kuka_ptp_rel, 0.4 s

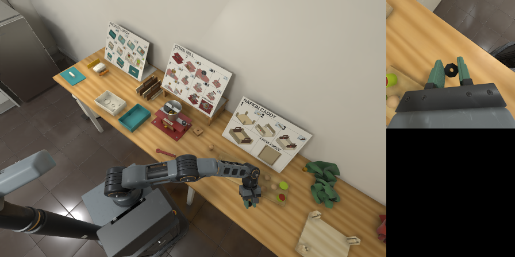R joints 121 66 52 -47 68 -72, -371 -465 75, -60 32 -73, 47 88 0, 29. Torso joints 530. Base. Camera -311 -67 1121, 39 -36 -85, -61 -79 5

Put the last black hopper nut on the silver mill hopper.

PTP_REL {A1 -5.09, A2 -3.30, A3 4.50, A4 -0.13, A5 1.19, A6 -1.15}
GRIP(0.0)
